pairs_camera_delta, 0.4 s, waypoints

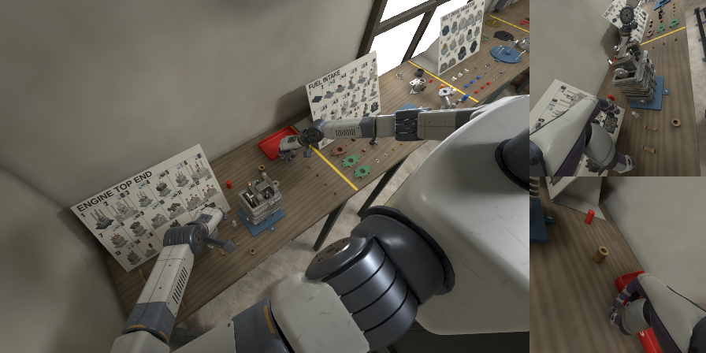R 97 -79 1159, 0 54 84, -97 -22 14, 1, tips 14 35 124, 16 57 125, 7 44 69, -10 40 61, -21 40 55. L -149 172 817, 0 54 84, -22 82 -53, 81, tips 15 2 124, 24 -95 125, 6 -95 125, -10 -40 66, -22 -39 59. Base. Camera 950, 0 -54 -84

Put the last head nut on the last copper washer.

R: position x=+0 y=-1 z=-2 grip=-1 thumb thumb_x=+1 thumb_y=+13 thumb_z=-5 index index_x=+2 index_y=-13 index_z=-5 middle middle_x=+0 middle_y=+0 middle_z=-4 ring ring_x=+0 ring_y=+1 ring_z=-4 little little_x=+0 little_y=+1 little_z=-3 | L: position x=+0 y=+0 z=+0 grip=+1 thumb thumb_x=+0 thumb_y=+0 thumb_z=+0 middle middle_x=+0 middle_y=+0 middle_z=+0 ring ring_x=+0 ring_y=+0 ring_z=-1 little little_x=+1 little_y=+1 little_z=+0 | base forward=+0 left=+0 turn_left=+0.0
